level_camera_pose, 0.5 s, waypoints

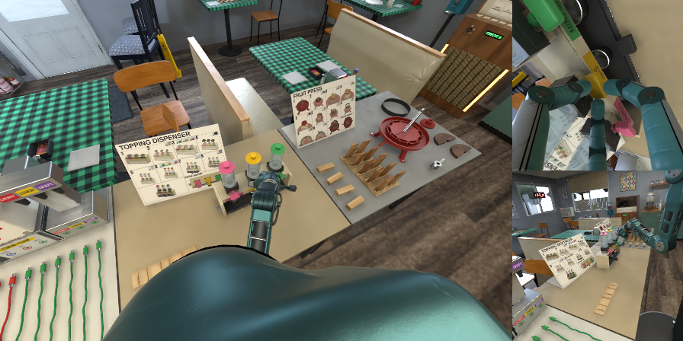R 17 686 402, -21 87 45, -59 25 -77, 19, tips 0 -18 152, 15 9 152, -15 9 152. Base. Head -25 55. Camera 847, 0 82 57, 100 0 0
R504672350479587545441525423019t500500500i500500500m500500500 B500500500 E500500

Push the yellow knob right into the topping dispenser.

R504673351479587545441525423019
